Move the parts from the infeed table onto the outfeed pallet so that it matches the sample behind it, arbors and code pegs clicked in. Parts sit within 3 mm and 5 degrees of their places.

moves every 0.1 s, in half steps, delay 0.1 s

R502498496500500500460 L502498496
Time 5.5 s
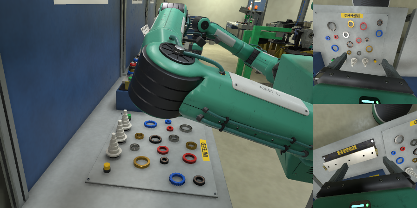C524 R553575542500600500476500403110e635561559 L510564427499600500476500403110e504528335

R494500492500500500460 L503498488e503492490
R482502483500498500460 L505498474e508478474
R462506466500498500475e450508500 L511498447e510480450
R439512448500498500500e424510499 L516498418e510494423
R424514435501496502500e405512493 L519498398e512506406
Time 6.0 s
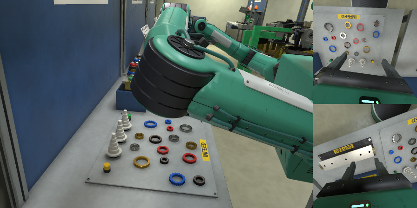C524 R547577538500600499477499403060e630562559 L512564419499600500476500403110e505525329

R416516428501494502500e403502490 L520498390e518514400
R415518429500494500500e406486488 L524500388e524516398
R416518431500496500500e410474483 L524498388e531518397
R417518432501496502500e412472479 L525498389e538520397
R416518431501494502500e410472473 L524498388e545524397
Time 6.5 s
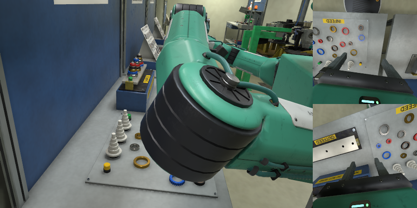C524 R523582519500600500481500402060e605560556 L517564390499600500476500403110e511527301

R415518429e408478467 L522498386e552526399
R415518429498496501500e407490459 L522498386e561528397
R416518431498494501500 L522500389e567532403
R414520432501494502500 L522498389e575536407
R414520432501494502500 L522498389e583536411
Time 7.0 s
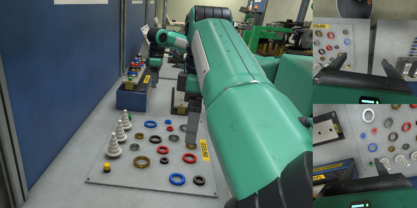C524 R499588500501600500486500401060e580555546 L523564359499600500476500403110e527535272

R416520431 L524498388
R417522432498496501500 L523498390
R419528435498494501500 L522498392
R435534449 L519498408
R458540467500498503500 L517498430
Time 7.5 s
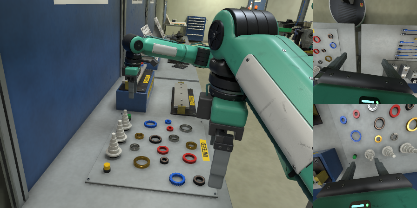C524 R476594482501600500490500400060e557557529 L528564329499600500476500403110e553546250

R479536486 L513496453
R494528499 L508496474500500500500
R500516503 L505498486
hold
hold
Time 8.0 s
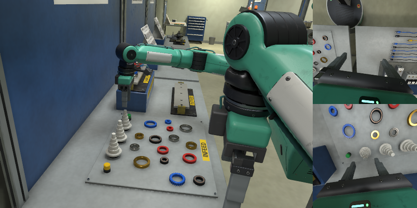C524 R472602479500600500491500400060e552561523 L530564320499600501476500403110e565551244

hold
hold
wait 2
R507496502 L505496504
hold
L504496502
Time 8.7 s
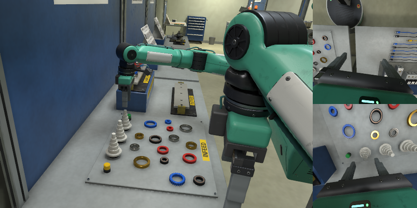C524 R472601479500600500491500400060e552561524 L530564320499600500476500403110e565551244

hold
hold
R497512500
R492528499
R494546499e494516492
R498560501e500524497
